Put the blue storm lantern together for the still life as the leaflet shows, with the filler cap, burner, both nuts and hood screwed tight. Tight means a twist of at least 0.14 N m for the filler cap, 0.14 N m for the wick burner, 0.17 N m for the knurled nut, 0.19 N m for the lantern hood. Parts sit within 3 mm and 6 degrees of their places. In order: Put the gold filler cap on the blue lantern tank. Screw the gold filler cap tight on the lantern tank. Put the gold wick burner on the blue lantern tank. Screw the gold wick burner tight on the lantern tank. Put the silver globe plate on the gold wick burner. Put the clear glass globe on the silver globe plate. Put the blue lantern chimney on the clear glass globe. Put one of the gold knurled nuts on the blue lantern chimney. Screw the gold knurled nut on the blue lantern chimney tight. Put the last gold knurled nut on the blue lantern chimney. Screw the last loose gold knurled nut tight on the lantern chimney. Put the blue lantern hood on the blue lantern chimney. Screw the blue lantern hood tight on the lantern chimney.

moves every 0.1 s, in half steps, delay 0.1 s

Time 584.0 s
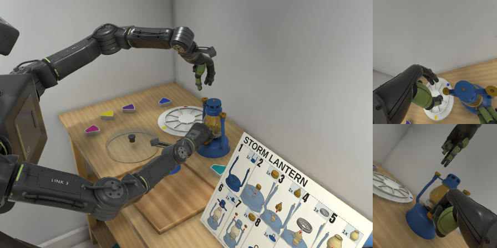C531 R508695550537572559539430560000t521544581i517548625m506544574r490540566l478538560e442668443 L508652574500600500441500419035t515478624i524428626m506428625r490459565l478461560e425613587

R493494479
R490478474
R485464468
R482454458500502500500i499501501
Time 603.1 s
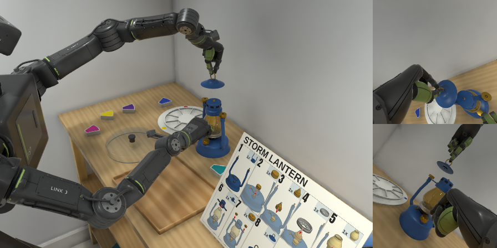C531 R508690547542574553545432558000t521544581i517548624m506544574r490540566l478538560e439674441 L516639574500600500427500432000t516461624i517447626m506455563r490457556l478458551e427608581

R506522505 Lt503491497
R499510502
hold
hold
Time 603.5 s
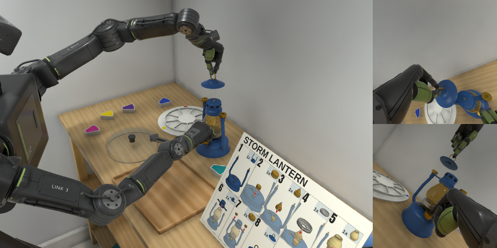C531 R509694549542574553545432558000t521544581i517548624m506544574r490540566l478538560e438674444 L517639574500600500427500432000t516461624i517447626m506455563r490457556l478458551e427608581

hold
R500498497
R500504497
R497508498
R496510499
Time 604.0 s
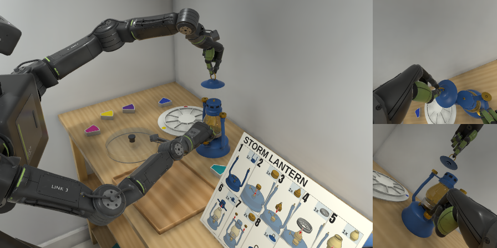C531 R509695548542574553545432558000t521544581i517548624m506544574r490540566l478538560e438674444 L517639574500600500427500432000t516461624i517447626m506455563r490457556l478458551e427608581

R498514499
R498518499500500500500
R498520499
R498522499
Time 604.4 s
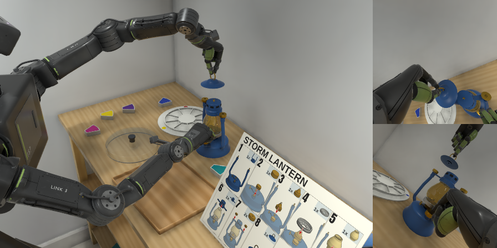C531 R509695548542573554545431557000t521544581i517550625m506544574r490540566l478538560e438675444 L516638573500600500427500432000t516461624i517447626m506455563r490457556l478458551e427608581

R500524500i501496499
R501526498
R501528498i501495498
Ri501494498
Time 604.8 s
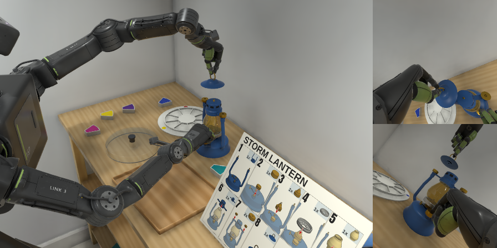C531 R509696548542572555544431557000t521544581i517551626m506544574r490540566l478538560e437675444 L516638573500600500427500432000t516461624i517447626m506455563r490457556l478458551e427608581

Ri501493498
Ri501494498
Ri501493498
R500528500i501492497 L500500497
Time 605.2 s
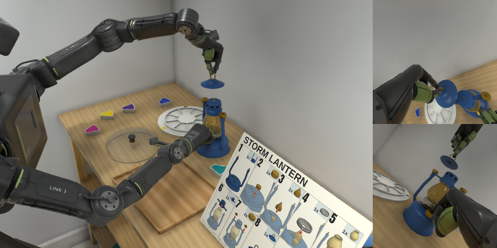C531 R509696548542572555544430557000t521544581i517551626m506544574r490540566l478538560e437676445 L516639573500600500427500432000t516461624i517447626m506455563r490457556l478458551e427608581

L501504483503500500500
R500530500i501492497 L503508464506500499500
Ri501491497 L501510453506500499500
L501508453506500499500
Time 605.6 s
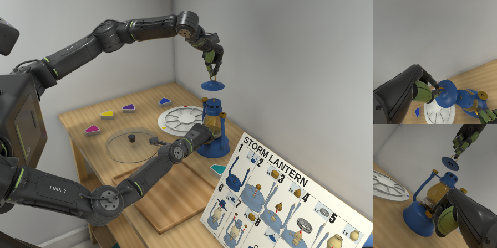C531 R509696548543572555544430557000t521544581i517550625m506544574r490540566l478538560e437676445 L516640570500600502427502432000t516461624i517447626m506455563r490457556l478458551e428608580

L501506463
Ri502491497 L500508474503500500500
Ri502490496 L499510484
L500514490
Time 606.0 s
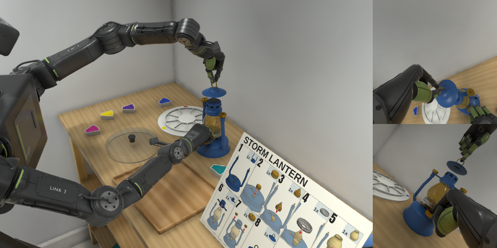C531 R509696548542572555544430557000t521544581i517550625m506544574r490540566l478538560e437676445 L517642561501600505427504432000t516461624i517447626m506455563r490457556l478458551e430608576

Ri502489496 L499514494e500500500
R500530500i502487495 L498514499
Ri502486495
Ri502487495 L500502500
